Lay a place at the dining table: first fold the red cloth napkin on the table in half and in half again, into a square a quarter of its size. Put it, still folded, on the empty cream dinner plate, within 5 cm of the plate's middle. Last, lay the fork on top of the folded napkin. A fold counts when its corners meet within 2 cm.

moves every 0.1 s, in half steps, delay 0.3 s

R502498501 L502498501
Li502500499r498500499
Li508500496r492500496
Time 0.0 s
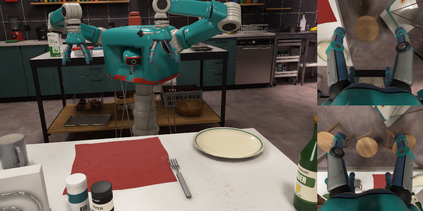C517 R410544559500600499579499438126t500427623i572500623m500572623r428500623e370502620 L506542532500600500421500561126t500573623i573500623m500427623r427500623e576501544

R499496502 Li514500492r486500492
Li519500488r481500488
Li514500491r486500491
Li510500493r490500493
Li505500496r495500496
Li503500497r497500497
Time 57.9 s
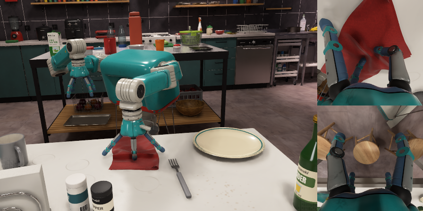C517 R410581560500600499579499438126t500427623i572500623m500572623r428500623e366557609 L481605444500600501511501401030t500520621i591500613m500477622r405500610e507556512

Lt500512501m500490501
Lt500511501m500489501
Lt500510502m500489502
Lt500509502m500489502
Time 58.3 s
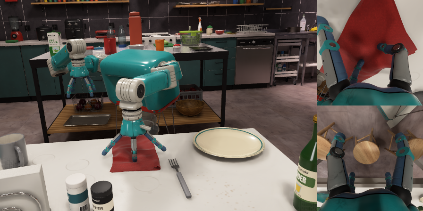C517 R410581560500600499579499438126t500427623i572500623m500572623r428500623e366557609 L481605444500600500511500401047t500531622i595500609m500470622r404500609e507556512

Lt500509502
L502504501t500509502m500490502
hold
Lt500501501m500501501
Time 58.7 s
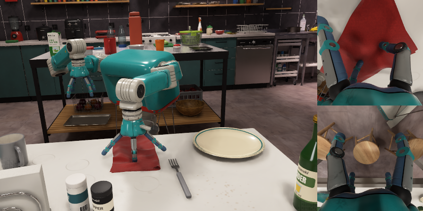C517 R410581560500600499579499438126t500427623i572500623m500572623r428500623e366557609 L481605444500600500511500401056t500535622i595500609m500465622r404500608e507556512

Lt500494499i499500501m500510498r503500503
Lt500489497i496500503m500517495r505500504
Lt500490498i494500505m500515496r505500504
Lt500495500i494500504m500507499r505500504
Li495500504m500500501r505500504
Lt500512503i506500495m500485504r495500496
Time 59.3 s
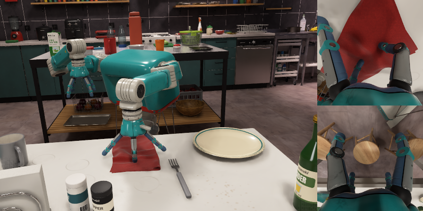C517 R410581560500600499579499438126t500427623i572500623m500572623r428500623e366557609 L481605444500600500511500401045t500531621i594500611m500472621r406500610e507556512

Lt500514503
L502502501t500515503i505500496
Lt500513503i503500497m500491502
Lt500511502m500492501
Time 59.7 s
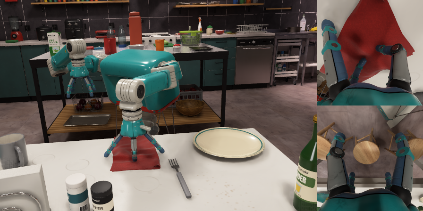C517 R410581560500600499579499438126t500427623i572500623m500572623r428500623e366557609 L481605444500600500511500401037t500526621i590500614m500476621r410500614e507556512

Lm500492501r499500499
Li503500497
hold
Lm500495501
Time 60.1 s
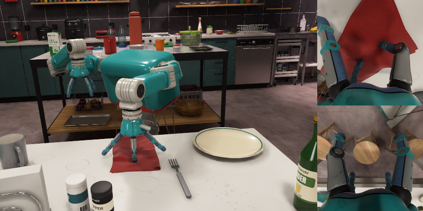C517 R410581560500600499579499438126t500427623i572500623m500572623r428500623e366557609 L481605444500600500511500401057t500536623i594500610m500466623r404500609e506556512

Lt500506501
hold
Lt500505501
L502498501500500500500m500496501
L501484504
L502466511502498501500t500503501
L499448527t500496500m500502500
L498442544t500494499m500503499
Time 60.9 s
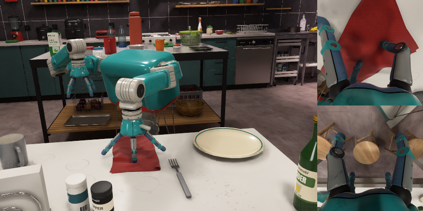C517 R410581559500600499579499438126t500427623i572500623m500572623r428500623e366558609 L481605444500600500511500401065t500540624i594500610m500462624r404500608e507555512

L498448554m500504499
L495460556
L498476537
L499490515
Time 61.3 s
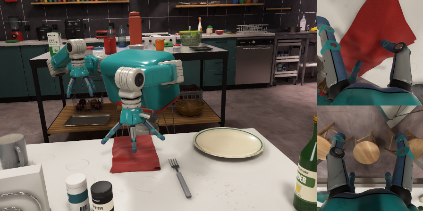C517 R410581559500600499579500438126t500427623i572500623m500572623r428500623e366557609 L481596449500600500512500401063t500538624i594500610m500462624r404500608e516549512

hold
hold
hold
hold
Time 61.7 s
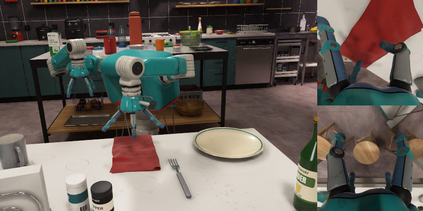C517 R410581560500600499579499438126t500427623i572500623m500572623r428500623e366557609 L480590457500600500512500401059t500536623i595500610m500464623r404500608e525546513

hold
hold
hold
hold
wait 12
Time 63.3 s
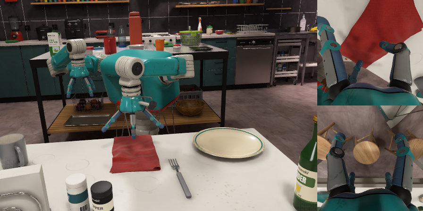C517 R410581559500600499579499438126t500427623i572500623m500572623r428500623e366557609 L480590457500600501512501401058t500536623i595500610m500464623r404500608e525546513

hold
hold
hold
hold
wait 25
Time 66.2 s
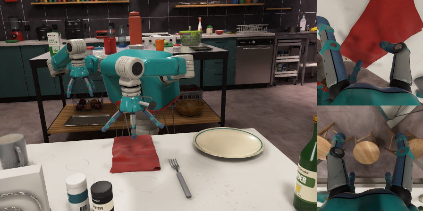C517 R410581559500600499579499438126t500427623i572500623m500572623r428500623e366557609 L480590457500600501512501401058t500536623i595500610m500464623r404500608e525546513

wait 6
L497522509498498499500
L493546514498496499500
L494548511499496502500
L498538506
L501530504500498500500
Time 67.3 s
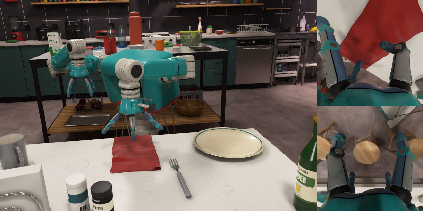C517 R410581560500600499579499438126t500427623i572500623m500572623r428500623e366557609 L479594459500600500513500401058t500536623i595500610m500464623r404500608e526547513

L501524503
L500512500
hold
hold
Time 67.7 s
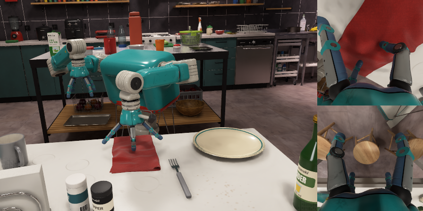C517 R410581559500600499579499438126t500427623i572500623m500572623r428500623e366557609 L479603460500600500515500401058t500536623i595500610m500464623r404500608e528550513

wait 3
L501498503
L501502503
L502504501
L500504500
L500506500
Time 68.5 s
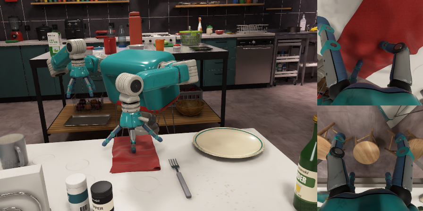C517 R410581559500600499579499438126t500427623i572500623m500572623r428500623e366557609 L479605460500600500515500401058t500536623i595500610m500464623r404500608e528551513

hold
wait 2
Lm500500501
hold
hold
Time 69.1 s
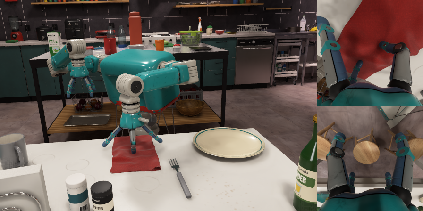C517 R410581560500600499579499438126t500427623i572500623m500572623r428500623e366557609 L478605460499600500515500401058t500536623i595500610m500464623r404500608e528551512

hold
L501506503
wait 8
Lt500499501m500499501
hold
hold
hold
L502506501
hold
hold
hold
Lt500500499
hold
hold
hold
hold
hold
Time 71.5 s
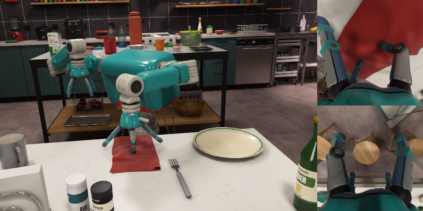C517 R410581560500600499579499438126t500427623i572500623m500572623r428500623e366557609 L478605460499600500515500401057t500535623i595500610m500465623r404500608e528551513

hold
L502506501
hold
Lm500498501
hold
hold
Lt500501501
hold
hold
hold
Lm500498500
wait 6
Lt500501500
Lm500499501
hold
hold
hold
L502508501
hold
hold
